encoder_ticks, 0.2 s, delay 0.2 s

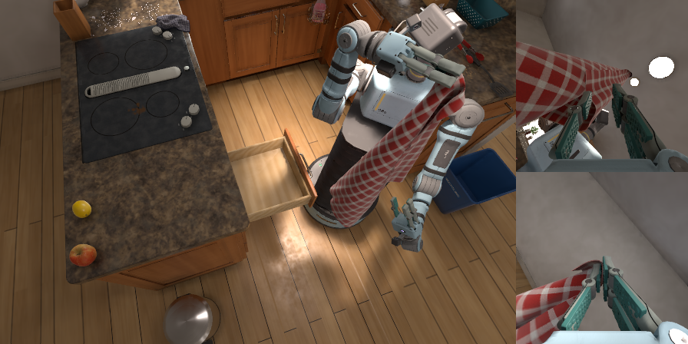R joints 104 1 88 70 -84 136, 373 -7 1548, 33 93 17, 49 -33 81, 2. L joints 33 5 55 149 -100 -164, 433 119 1092, -12 -57 81, 25 77 58, 34. Torso joints 302. Camera 923 -159 1970, -39 -20 -90, -45 89 0
3234,2064,3044,2846,1089,3595,2,2425,2104,2672,3743,909,181,34,302

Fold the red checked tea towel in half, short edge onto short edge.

3233,2064,3045,2845,1089,3594,0,2425,2104,2672,3743,909,181,34,302
